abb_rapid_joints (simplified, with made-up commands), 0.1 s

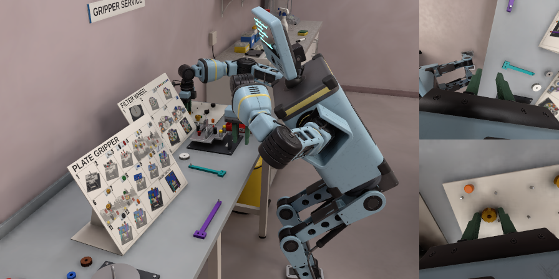R joints 132 42 -95 69 95 -91 36, 640 -340 22, 1 0 -100, -16 -99 0, 40. L joints 157 64 -85 130 -57 106 -33, 350 270 172, -1 1 -100, 97 -24 -1, 32. Torso joints 275. Base. Camera 321 1596 828, 10 -89 -44, -99 -10 -1
T_ROB_R: MoveAbsJ [132.2,42.0,-95.4,69.2,94.8,-90.9,36.5], v10, fine, tool0;
T_ROB_R: g_MoveTo 39.9;
T_ROB_L: MoveAbsJ [156.6,63.6,-85.4,129.8,-57.2,105.7,-32.8], v10, fine, tool0;
T_ROB_L: g_MoveTo 32.3;
Set_torso [274.9];
Set_base [0.0,0.0,0.0];

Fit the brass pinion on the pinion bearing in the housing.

T_ROB_R: g_MoveTo 2.8;
